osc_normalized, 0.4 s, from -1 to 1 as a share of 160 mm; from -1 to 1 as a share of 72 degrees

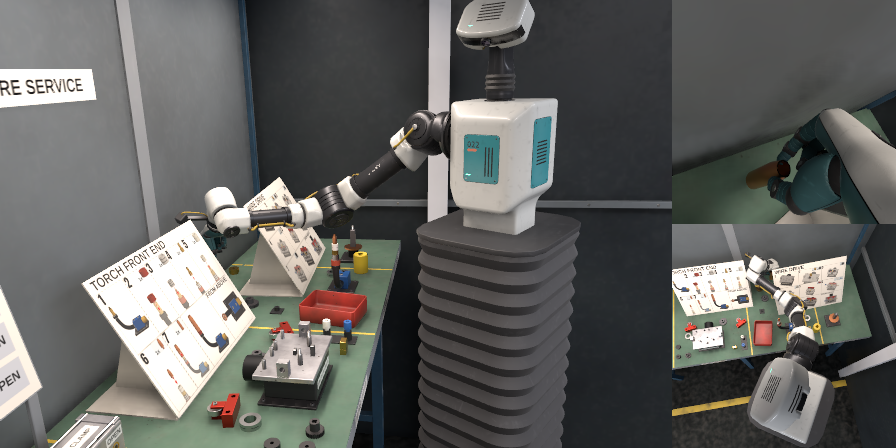R 369 -676 92, 0 0 -100, -32 -95 0, 6, tips 15 32 124, 16 63 125, 7 43 72, -10 40 64, -21 39 57. Base. Camera 1165 571 600, -70 -66 -27, -68 73 -4

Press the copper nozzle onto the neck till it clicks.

[0.008, 0.076, 0.574, -0.002, 0.000, 0.054, 1.00, 0.000, 0.000, 0.000, 0.000, 0.000, 0.000, 0.001, 0.001, -0.027, 0.001, -0.001, -0.025, 0.002, 0.000, -0.015, 0.000, 0.000, 0.000]
